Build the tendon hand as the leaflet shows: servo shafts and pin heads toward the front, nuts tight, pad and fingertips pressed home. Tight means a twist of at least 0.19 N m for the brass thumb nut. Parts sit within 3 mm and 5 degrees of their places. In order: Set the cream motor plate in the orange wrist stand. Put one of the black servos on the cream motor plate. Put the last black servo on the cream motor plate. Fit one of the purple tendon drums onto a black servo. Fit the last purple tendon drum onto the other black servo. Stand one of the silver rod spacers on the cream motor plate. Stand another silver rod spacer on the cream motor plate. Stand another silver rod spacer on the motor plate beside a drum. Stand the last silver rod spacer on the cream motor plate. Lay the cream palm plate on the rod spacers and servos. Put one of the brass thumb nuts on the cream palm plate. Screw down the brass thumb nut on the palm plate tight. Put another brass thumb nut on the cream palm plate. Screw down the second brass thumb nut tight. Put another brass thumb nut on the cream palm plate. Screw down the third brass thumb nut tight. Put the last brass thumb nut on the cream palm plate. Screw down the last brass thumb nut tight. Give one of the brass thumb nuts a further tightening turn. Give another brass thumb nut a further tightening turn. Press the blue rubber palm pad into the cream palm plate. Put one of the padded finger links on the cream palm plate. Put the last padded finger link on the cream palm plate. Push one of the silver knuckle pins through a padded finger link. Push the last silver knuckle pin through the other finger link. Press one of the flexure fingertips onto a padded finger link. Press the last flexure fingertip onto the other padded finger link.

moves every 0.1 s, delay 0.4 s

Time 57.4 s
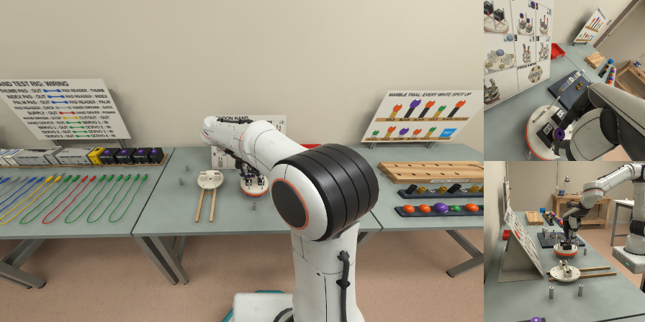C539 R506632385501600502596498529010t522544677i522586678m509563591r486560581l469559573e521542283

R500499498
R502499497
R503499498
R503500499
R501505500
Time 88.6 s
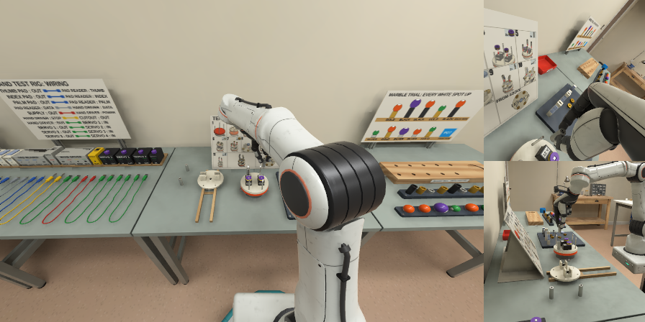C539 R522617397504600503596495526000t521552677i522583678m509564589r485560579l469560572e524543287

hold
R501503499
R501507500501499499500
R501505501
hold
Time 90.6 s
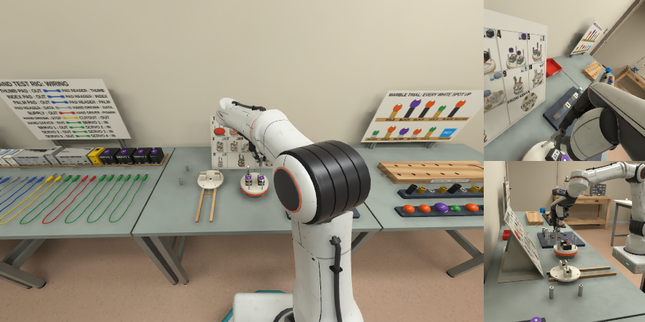C539 R520620401505600505596494529000t521552676i522583678m509564589r485560579l469560572e523544289

R500509499
R500519499501501500500
R501526498502501500500
R501527498502500501500
R501522499
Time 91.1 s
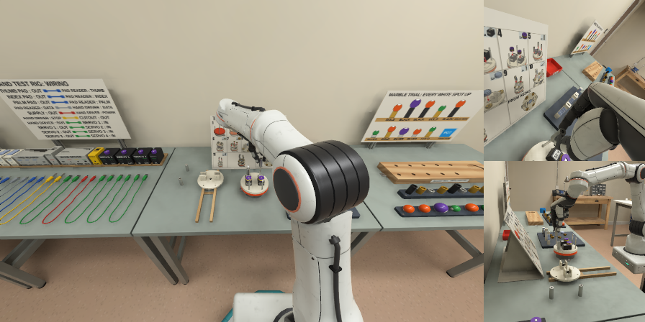C539 R520621401505600505596494529000t521552677i523582678m509564589r485560579l469560572e523545289

R502516500501500500500
R501507500501500500500
R501501499
hold
hold
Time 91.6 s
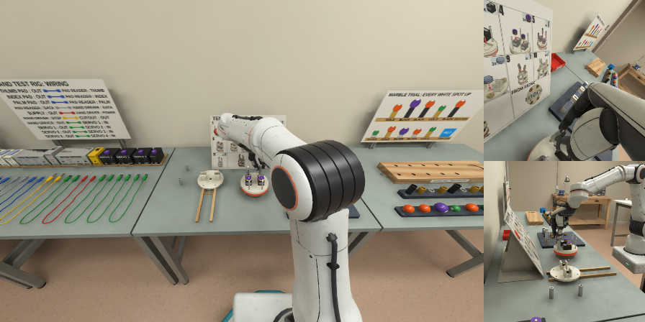C539 R520634401504600507596494528000t521552677i522582678m509564589r485560579l469560572e522545291

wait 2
Rt502506498i501494498
Rt500501500i500499500
Rt500499500i500501500
Rt500499500i500502500
Rt501498500i500502500
Rt500498500i499503500
Rt500494500i499505500m500499506r500500504l501498504
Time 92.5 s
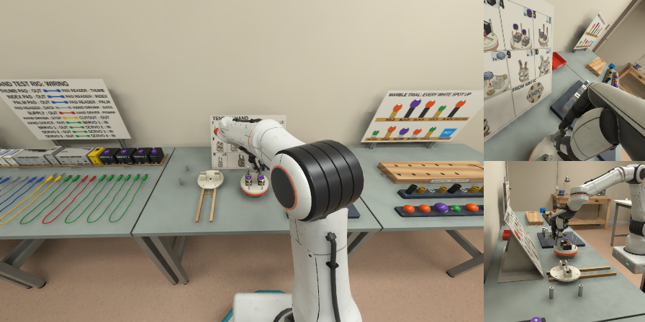C539 R520636400504600508596493528001t521551677i523583678m509564589r485560579l469560572e522545291

Rt500495500r500498505l500498504
Rm500499511r500497510l501497508
Rl500499505
Rm499501506r500500505l500500504
Rt501500500m499500503r500500503l501500502
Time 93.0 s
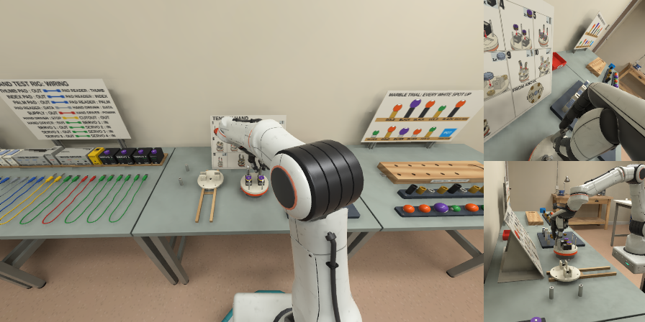C539 R520635401505600508596493528007t521547677i522587678m509563590r485560580l469559573e522545291

Rm500500503r500500503l501500502
Rm500500503l501500502
Rm500500503r500500502l500500502
hold
Rl501499501
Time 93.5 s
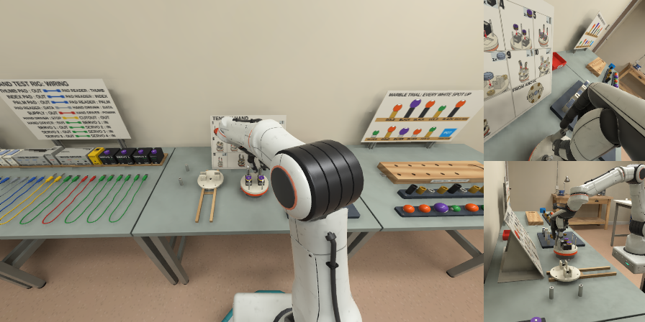C539 R520636401505600508596493528011t521543677i522590678m509562601r486558591l469557581e522545291

R501491499t500498500i500501500l501499501
R500476498500499500500
R493466496500496500500
R481466495500492500500
R467476496499490500500
R457492498499490500500
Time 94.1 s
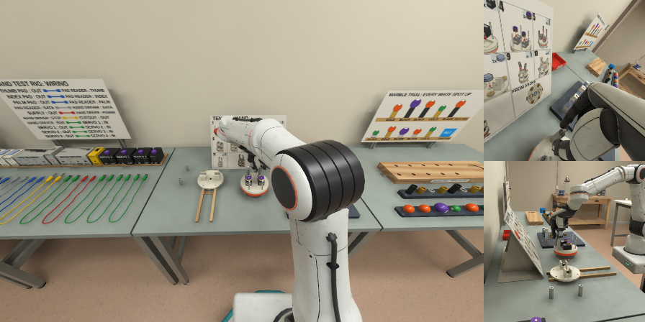C539 R520631400505600508596493528013t521542677i522590678m509562605r486557594l470555584e523544289

R451504499499490501500
R449509499499489501500
R450509498499489501500
R449510496499489501500
R449510496499489501500
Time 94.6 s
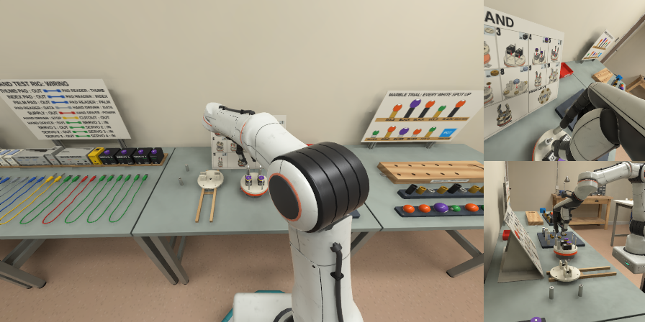C539 R504622399504600508590494543013t521542677i522591678m509562605r486557594l470555584e521544286

R450511496499489502500
R451511498499489502500
R451511500499489502500
R450512500499489501500
R451512498500489501500
